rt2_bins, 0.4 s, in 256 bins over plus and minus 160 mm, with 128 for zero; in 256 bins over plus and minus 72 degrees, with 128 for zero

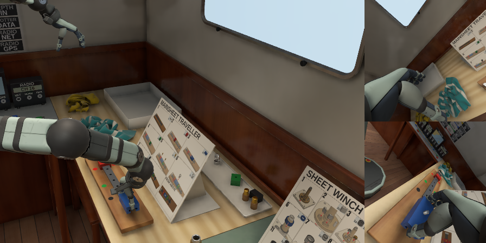R 464 -306 896, 0 0 -100, 18 98 0, 71, tips 13 -1 105, 17 83 106, 3 82 106, -11 82 102. L 521 191 1280, 0 0 -100, -100 0 0, 81, tips 13 10 103, 18 -89 104, 3 -89 105, -11 -90 102. Base. Camera 11 -1145 1660, 56 70 -45, 79 -61 3

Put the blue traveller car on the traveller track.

0 128 128 119 128 128 128 77 128 128 128 128 128 128 128 128 128 128 128 128 128 128 128 128 128 128 0 128 128 128 128 128 128 128 128 128 128 128 128 128 128 128
